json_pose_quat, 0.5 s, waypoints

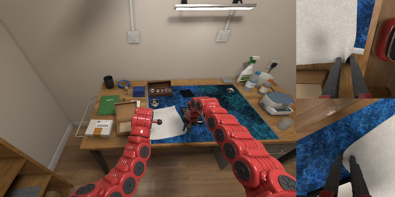R 636 -276 764, 1 2 -100, 50 87 3, 17. L 592 -5 764, 2 1 -100, -97 -23 -3, 18. Camera 166 -4 1506, 73 -3 -69, -4 -100 0
{"right": {"position": [0.636, -0.276, 0.764], "rotation": [0.004, 0.259, 0.966, 0.012], "gripper": 0.017}, "left": {"position": [0.592, -0.005, 0.764], "rotation": [0.010, -0.783, 0.622, -0.007], "gripper": 0.018}}

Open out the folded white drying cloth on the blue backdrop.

{"right": {"position": [0.640, -0.270, 0.764], "rotation": [0.002, 0.258, 0.966, 0.001], "gripper": 0.004}, "left": {"position": [0.597, -0.004, 0.764], "rotation": [0.002, -0.783, 0.622, -0.001], "gripper": 0.004}}
